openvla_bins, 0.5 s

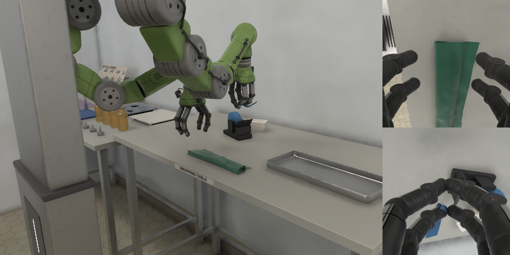R 189 -91 1316, 3 89 46, -60 -35 72, 0, tips 19 -5 147, 18 5 148, -18 8 148, -18 -6 148. L 8 7 1261, 4 96 26, 78 -19 59, 65, tips 18 41 147, 18 -41 147, -18 -41 147, -18 41 147. Base. Camera 1321, -4 -96 -27

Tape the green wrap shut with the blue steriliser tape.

127 142 104 115 74 106 0 128 128 128 128 128 128 128 128 128 128 128 128 128 128 128 128 128 128 132 128 128 128 128 128 128 128 128 128 128 128 128 128 128 128
